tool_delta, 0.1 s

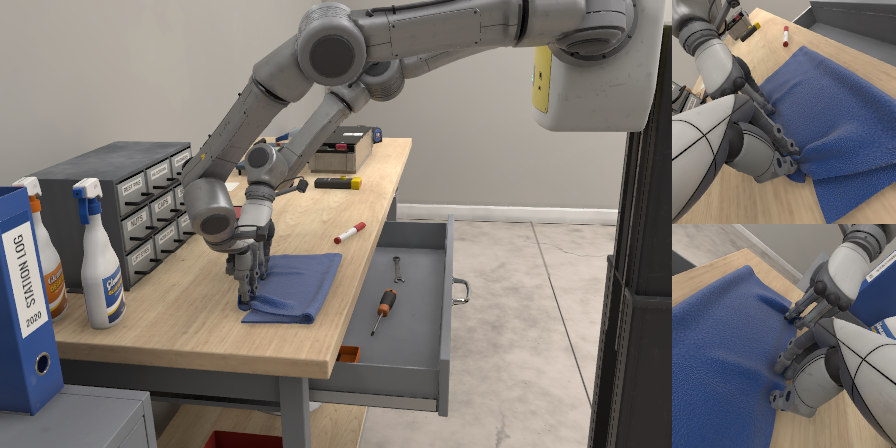R -174 518 1256, 0 100 0, -24 0 -97, 22, tips 15 30 134, 26 68 135, 7 69 135, -11 44 71. L -186 511 1123, 0 100 0, -16 0 -99, 0, tips 17 -39 135, 29 -52 135, 6 -54 136, -12 -46 60. Camera 688, -1 32 95, 100 3 0

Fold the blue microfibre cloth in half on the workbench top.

R501502504500500500492t501505500i500495500m500496500r500500499 L500500500t504466486i493514494m499515492r500500500
